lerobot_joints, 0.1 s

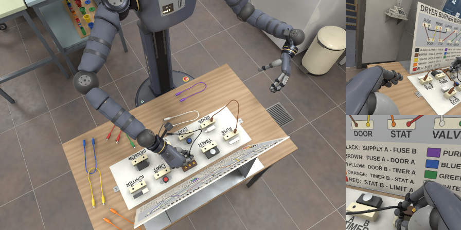R joints 62 50 -89 72 119 -17 6, 640 -236 44, 3 64 -77, 100 -3 1, 0, tips 14 38 124, 24 54 126, 6 45 63, -10 43 56, -22 42 51. L joints 17 31 2 88 88 -74 -1, 539 236 139, -15 -79 -59, -96 25 -9, 96, tips 15 12 123, 21 -106 124, 4 -106 125, -13 -107 122, -28 -104 102. Torso joints 768. Camera 941 -442 1131, -42 20 -89, 51 86 -4
{"right_j1.pos": 61.6, "right_j2.pos": 50.5, "right_j3.pos": -89.3, "right_j4.pos": 72.5, "right_j5.pos": 119.0, "right_j6.pos": -16.7, "right_j7.pos": 5.9, "right_grip.pos": 0, "right_thumb_x.pos": 14.1, "right_thumb_y.pos": 38.0, "right_thumb_z.pos": 123.9, "right_index_x.pos": 23.7, "right_index_y.pos": 54.1, "right_index_z.pos": 125.6, "right_middle_x.pos": 6.4, "right_middle_y.pos": 45.3, "right_middle_z.pos": 63.1, "right_ring_x.pos": -9.8, "right_ring_y.pos": 42.9, "right_ring_z.pos": 56.0, "right_little_x.pos": -21.8, "right_little_y.pos": 41.8, "right_little_z.pos": 50.7, "left_j1.pos": 16.6, "left_j2.pos": 31.4, "left_j3.pos": 2.3, "left_j4.pos": 87.8, "left_j5.pos": 88.0, "left_j6.pos": -73.7, "left_j7.pos": -1.1, "left_grip.pos": 100, "left_thumb_x.pos": 15.0, "left_thumb_y.pos": 12.0, "left_thumb_z.pos": 123.1, "left_index_x.pos": 21.1, "left_index_y.pos": -105.7, "left_index_z.pos": 124.2, "left_middle_x.pos": 4.0, "left_middle_y.pos": -106.2, "left_middle_z.pos": 125.3, "left_ring_x.pos": -12.5, "left_ring_y.pos": -106.9, "left_ring_z.pos": 121.5, "left_little_x.pos": -28.1, "left_little_y.pos": -104.4, "left_little_z.pos": 102.2, "t1.pos": 768.2}

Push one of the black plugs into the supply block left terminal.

{"right_j1.pos": 62.3, "right_j2.pos": 51.1, "right_j3.pos": -89.7, "right_j4.pos": 73.4, "right_j5.pos": 118.6, "right_j6.pos": -16.6, "right_j7.pos": 6.8, "right_grip.pos": 0, "right_thumb_x.pos": 19.2, "right_thumb_y.pos": 54.7, "right_thumb_z.pos": 118.0, "right_index_x.pos": 19.8, "right_index_y.pos": 36.9, "right_index_z.pos": 116.9, "right_middle_x.pos": 6.4, "right_middle_y.pos": 45.3, "right_middle_z.pos": 63.0, "right_ring_x.pos": -10.0, "right_ring_y.pos": 42.8, "right_ring_z.pos": 55.9, "right_little_x.pos": -21.4, "right_little_y.pos": 41.9, "right_little_z.pos": 50.6, "left_j1.pos": 16.6, "left_j2.pos": 31.4, "left_j3.pos": 2.3, "left_j4.pos": 87.9, "left_j5.pos": 87.9, "left_j6.pos": -73.6, "left_j7.pos": -1.0, "left_grip.pos": 100, "left_thumb_x.pos": 15.0, "left_thumb_y.pos": 12.0, "left_thumb_z.pos": 123.1, "left_index_x.pos": 21.1, "left_index_y.pos": -105.6, "left_index_z.pos": 124.2, "left_middle_x.pos": 4.0, "left_middle_y.pos": -106.2, "left_middle_z.pos": 125.3, "left_ring_x.pos": -12.6, "left_ring_y.pos": -106.9, "left_ring_z.pos": 121.5, "left_little_x.pos": -28.2, "left_little_y.pos": -104.4, "left_little_z.pos": 102.2, "t1.pos": 768.3}
